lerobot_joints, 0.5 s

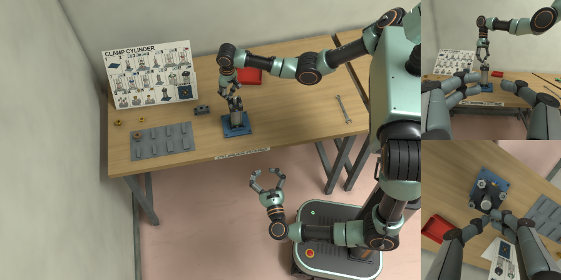R joints 41 2 58 2 -99 -54, 624 -259 1058, 0 0 -100, 60 80 0, 2, tips 0 -11 145, 12 8 146, -12 8 147. L joints -11 11 83 114 -73 -20, 422 95 1080, 37 -92 11, -93 -37 0, 29, tips 0 24 129, 12 -23 131, -12 -23 131. Torso joints 943. Base. Camera 371 761 2317, 19 -52 -84, -97 -21 -9
{"right_j1.pos": 41.4, "right_j2.pos": 2.5, "right_j3.pos": 57.9, "right_j4.pos": 2.0, "right_j5.pos": -99.2, "right_j6.pos": -54.2, "right_grip.pos": 1, "right_thumb_x.pos": 0.0, "right_thumb_y.pos": -11.0, "right_thumb_z.pos": 145.0, "right_index_x.pos": 11.5, "right_index_y.pos": 7.6, "right_index_z.pos": 146.2, "right_middle_x.pos": -11.5, "right_middle_y.pos": 8.4, "right_middle_z.pos": 146.7, "left_j1.pos": -10.7, "left_j2.pos": 10.9, "left_j3.pos": 83.5, "left_j4.pos": 113.6, "left_j5.pos": -72.6, "left_j6.pos": -20.2, "left_grip.pos": 23, "left_thumb_x.pos": 0.0, "left_thumb_y.pos": 23.5, "left_thumb_z.pos": 129.2, "left_index_x.pos": 11.5, "left_index_y.pos": -23.0, "left_index_z.pos": 130.6, "left_middle_x.pos": -11.5, "left_middle_y.pos": -22.7, "left_middle_z.pos": 130.5, "t1.pos": 942.9, "forward.pos": 0.0, "left.pos": 0.0, "turn_left.pos": 0.0}

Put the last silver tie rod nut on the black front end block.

{"right_j1.pos": 41.4, "right_j2.pos": 2.6, "right_j3.pos": 57.8, "right_j4.pos": 2.2, "right_j5.pos": -99.1, "right_j6.pos": -54.5, "right_grip.pos": 0, "right_thumb_x.pos": 0.0, "right_thumb_y.pos": -5.9, "right_thumb_z.pos": 142.9, "right_index_x.pos": 11.5, "right_index_y.pos": 4.9, "right_index_z.pos": 145.0, "right_middle_x.pos": -11.5, "right_middle_y.pos": 4.1, "right_middle_z.pos": 145.2, "left_j1.pos": -10.7, "left_j2.pos": 10.9, "left_j3.pos": 83.5, "left_j4.pos": 113.6, "left_j5.pos": -72.5, "left_j6.pos": -20.2, "left_grip.pos": 23, "left_thumb_x.pos": 0.0, "left_thumb_y.pos": 23.6, "left_thumb_z.pos": 129.2, "left_index_x.pos": 11.5, "left_index_y.pos": -22.4, "left_index_z.pos": 130.8, "left_middle_x.pos": -11.5, "left_middle_y.pos": -22.6, "left_middle_z.pos": 130.1, "t1.pos": 942.9, "forward.pos": 0.1, "left.pos": 0.0, "turn_left.pos": 0.0}
